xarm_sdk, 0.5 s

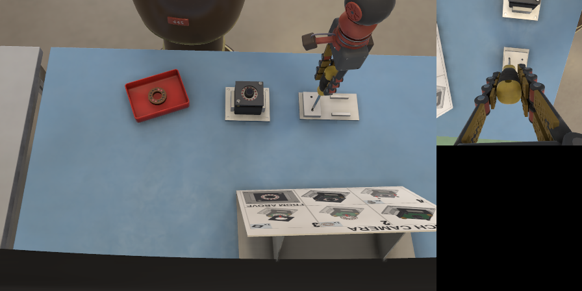R 421 401 175, 0 0 -100, -97 -25 0, 30. Base. Camera 934 202 1029, -35 -3 -94, -13 99 1
arm.set_servo_cartesian([421.4, 401.2, 175.4, 179.9, 0.1, -75.8])
arm.set_gripper_position(195)
base.move(0.0, 0.0, 0.0)

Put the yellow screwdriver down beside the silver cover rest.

arm.set_servo_cartesian([421.1, 401.1, 163.1, 179.9, 0.1, -75.8])
arm.set_gripper_position(0)
base.move(-0.1, 0.0, 0.0)
